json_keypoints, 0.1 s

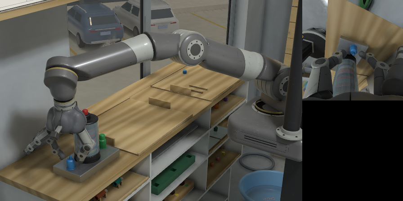R 445 618 76, 9 -14 -99, 94 33 4, 36, tips 0 -30 176, 30 125 156, 0 29 178, -30 124 157. Base. Camera -487 1555 812, 52 -76 -39, -82 -57 1
{"arm": {"points": [434.6, 634.7, 194.7, 418.6, 608.4, 75.4, 471.4, 627.0, 77.4], "thumb": [0.0, -30.4, 175.9], "index": [30.3, 125.0, 156.5], "middle": [0.0, 28.9, 178.0], "ring": [-30.3, 124.2, 157.4]}, "base": [0.0, 0.0, 0.000]}

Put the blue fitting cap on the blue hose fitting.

{"arm": {"points": [435.4, 637.8, 212.6, 418.0, 611.9, 93.4, 470.9, 630.5, 94.8], "thumb": [0.0, -31.1, 175.8], "index": [30.3, 125.8, 156.6], "middle": [0.0, 29.1, 177.9], "ring": [-30.3, 124.5, 157.1]}}
